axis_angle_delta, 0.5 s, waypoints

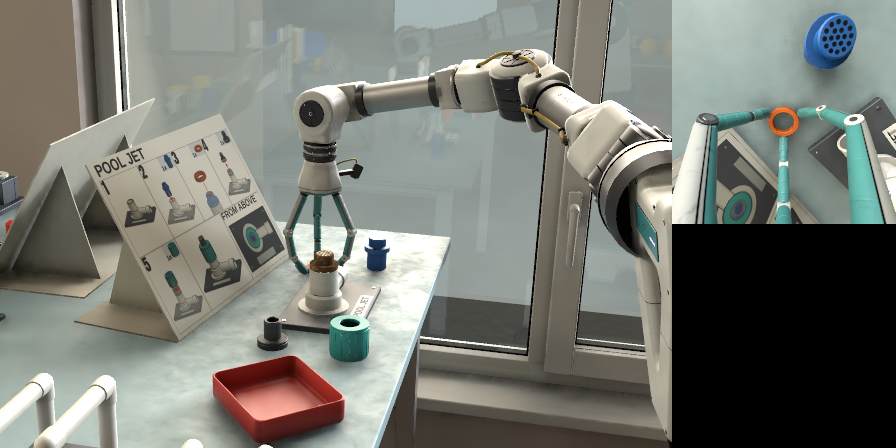R 538 -652 11, 0 0 -100, -18 98 0, 48, tips 0 -32 199, 26 15 199, -26 14 198. Base. Camera 334 989 638, 10 -94 -31, -99 -11 2

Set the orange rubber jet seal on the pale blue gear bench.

position: 0.0 0.0 -0.1; rotation: -0.52 0.82 0.25 0.1; gripper: 5.5; thumb: 0.0 -0.2 0.0; index: 0.0 0.0 0.0; middle: -0.1 0.1 0.0
base: 0.0 0.0 0.0
